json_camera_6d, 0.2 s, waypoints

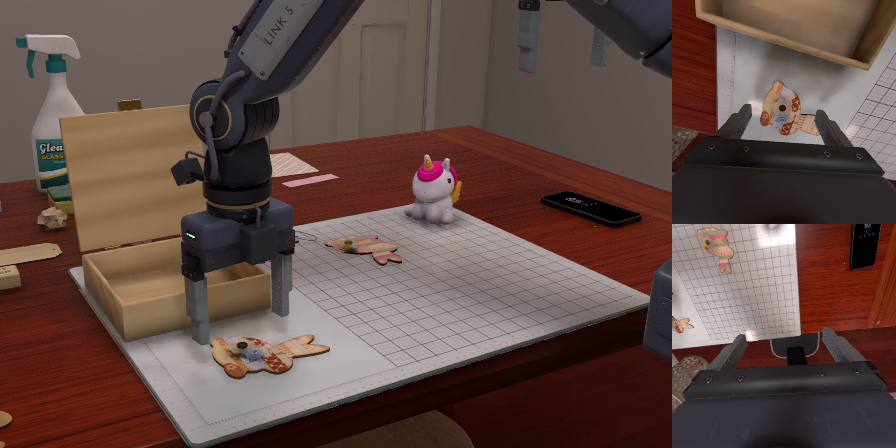R 286 -207 1013, -1 94 34, 88 -16 46, 110. L -101 99 865, -1 94 34, 76 -21 62, 92. Camera 438, 1 -94 -34
{"right": {"position": [0.286, -0.207, 1.013], "rotation": [-0.483, -0.303, 0.822, 0.876, -0.156, 0.457], "gripper": 0.110}, "left": {"position": [-0.101, 0.099, 0.865], "rotation": [-0.652, -0.262, 0.712, 0.759, -0.213, 0.616], "gripper": 0.092}}

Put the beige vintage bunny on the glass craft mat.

{"right": {"position": [0.286, -0.207, 1.013], "rotation": [-0.483, -0.304, 0.821, 0.876, -0.155, 0.457], "gripper": 0.110}, "left": {"position": [-0.101, 0.104, 0.868], "rotation": [-0.652, -0.266, 0.710, 0.758, -0.212, 0.617], "gripper": 0.092}}
